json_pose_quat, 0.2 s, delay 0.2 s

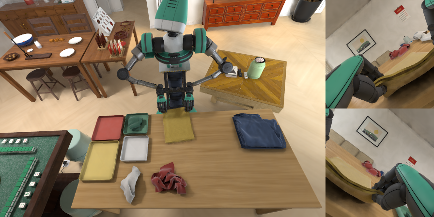R 428 -96 67, 69 10 -72, 71 10 70, 0, tips 17 32 125, 25 46 124, 3 48 126, -13 47 122, -28 49 110. L 425 79 64, 69 -10 -72, -71 10 -70, 2, tips 15 -31 124, 22 -48 125, 3 -49 126, -13 -47 122, -28 -49 109. Base. Camera 1206 -13 1108, -61 -8 -79, -1 100 -9
{"right": {"position": [0.428, -0.096, 0.067], "rotation": [0.248, 0.608, 0.699, 0.285], "gripper": 0.000, "thumb": [0.017, 0.032, 0.125], "index": [0.025, 0.046, 0.124], "middle": [0.003, 0.048, 0.126], "ring": [-0.013, 0.047, 0.122], "little": [-0.028, 0.049, 0.110]}, "left": {"position": [0.425, 0.079, 0.064], "rotation": [0.249, -0.606, 0.700, -0.283], "gripper": 0.002, "thumb": [0.015, -0.031, 0.124], "index": [0.022, -0.048, 0.125], "middle": [0.003, -0.049, 0.126], "ring": [-0.013, -0.047, 0.122], "little": [-0.028, -0.049, 0.109]}, "base": [0.000, 0.000, 0.000]}

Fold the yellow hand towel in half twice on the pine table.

{"right": {"position": [0.434, -0.095, 0.073], "rotation": [0.242, 0.610, 0.701, 0.278], "thumb": [0.018, 0.057, 0.116], "index": [0.020, 0.036, 0.120], "middle": [0.004, 0.041, 0.122], "little": [-0.028, 0.050, 0.110]}, "left": {"position": [0.429, 0.079, 0.070], "rotation": [0.241, -0.609, 0.702, -0.278], "gripper": 0.000, "thumb": [0.017, -0.053, 0.116], "index": [0.019, -0.035, 0.119], "middle": [0.005, -0.041, 0.122]}}
